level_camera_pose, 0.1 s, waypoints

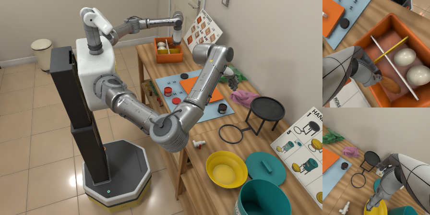R 263 678 776, 0 100 0, 96 0 28, 104, tips 9 -10 133, 25 112 135, 7 113 135, -11 113 131. L 110 980 1659, -4 83 55, -7 -55 83, 0, tips 17 -39 134, 18 -55 135, 7 -48 68, -11 -47 60. Base. Camera 1919, 0 72 69, 100 0 0
R566669444500600500596500528104t500500500i500500500m500500500r500500500 L527745665496583555493445583000t500500500i500500500m500500500r500500500 B500500500

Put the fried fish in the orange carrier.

L528747663496583555493445583000t502486495i501509496
